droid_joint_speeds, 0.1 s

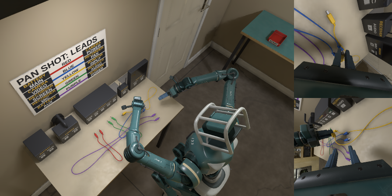R joints 130 54 -121 120 -71 31 55, 469 -92 135, 43 65 -62, 24 -75 -62, 34. L joints 119 29 -115 90 -68 53 97, 558 58 90, 32 -36 -88, 59 -65 48, 12. Torso joints 255. Base. Camera 103 638 1316, 30 -46 -83, -74 -67 10

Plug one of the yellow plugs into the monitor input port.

[-0.14, -0.45, -0.14, -0.12, -0.38, -0.55, 0.65, 0.69, -0.52, 0.35, 0.55, 0.27, 0.27, -0.43, -1.28, 1.00, 0.001, 0.000, 0.000, 0.00]
